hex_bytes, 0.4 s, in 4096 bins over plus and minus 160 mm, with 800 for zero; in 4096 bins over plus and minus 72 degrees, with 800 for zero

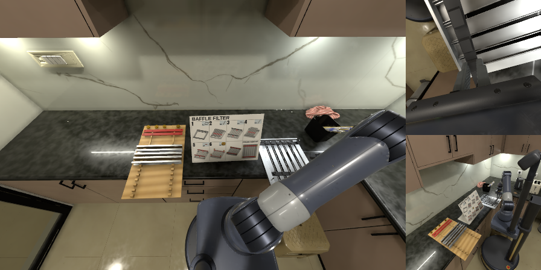R 606 707 299, 0 100 0, -1 0 100, 15. Base. Head 0 52. Camera 787, 0 78 62, 100 0 0

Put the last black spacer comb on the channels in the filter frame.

8098427E28007FC7E4FFF800800800800800
